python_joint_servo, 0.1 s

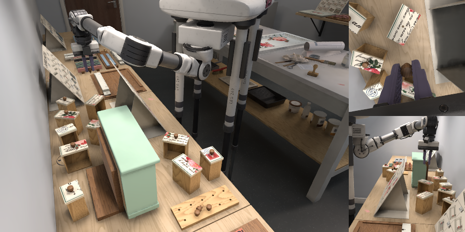R joints 12 114 80 93 66 98 16, 468 -448 288, 1 0 -100, -82 58 0, 16. Torso joints 668. Base. Camera 1205 406 718, -73 -40 -55, -48 88 0
arm.servo_j([0.212, 1.986, 1.399, 1.628, 1.148, 1.709, 0.279])
arm.gripper.move(0.016)
torso.move(0.668)
base.move(0.000, 0.000, 0.000)

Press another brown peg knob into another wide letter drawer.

arm.servo_j([0.284, 1.946, 1.464, 1.631, 1.195, 1.647, 0.234])
arm.gripper.move(0.000)
